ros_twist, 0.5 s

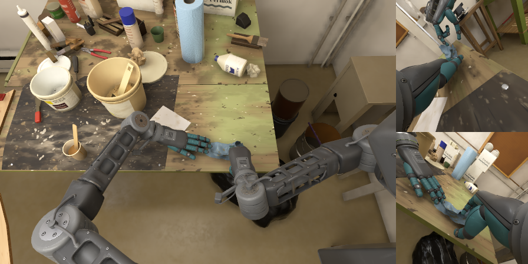R 402 91 842, 29 -3 -96, 95 -8 30, 27, tips 15 18 124, 15 76 125, 6 44 75, -10 40 66. L 499 255 769, 6 -19 -98, 26 95 -17, 30, tips 56 -104 74, 27 -144 96, 4 -155 101, -18 -145 97. Base. Camera 145 215 1587, 46 -3 -89, -13 -99 -4

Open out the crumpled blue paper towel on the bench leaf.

right_twist: {linear: {x: -0.014, y: -0.088, z: 0.070}, angular: {x: -0.02, y: 0.43, z: 0.48}}
right_gripper: {position: 0.036}
right_thumb: {thumb_x: 0.000, thumb_y: -0.010, thumb_z: 0.000}
right_index: {index_x: 0.000, index_y: 0.011, index_z: 0.000}
right_middle: {middle_x: 0.000, middle_y: 0.000, middle_z: 0.000}
right_ring: {ring_x: 0.000, ring_y: 0.000, ring_z: 0.000}
left_twist: {linear: {x: 0.000, y: 0.000, z: -0.001}, angular: {x: 0.00, y: 0.00, z: 0.00}}
left_gripper: {position: 0.015}
left_thumb: {thumb_x: 0.000, thumb_y: 0.000, thumb_z: 0.000}
left_index: {index_x: 0.000, index_y: 0.003, index_z: 0.001}
left_middle: {middle_x: 0.002, middle_y: 0.002, middle_z: 0.001}
left_ring: {ring_x: 0.000, ring_y: 0.000, ring_z: 0.000}
cmd_vel: {linear: {x: 0.000, y: 0.000}, angular: {z: 0.000}}
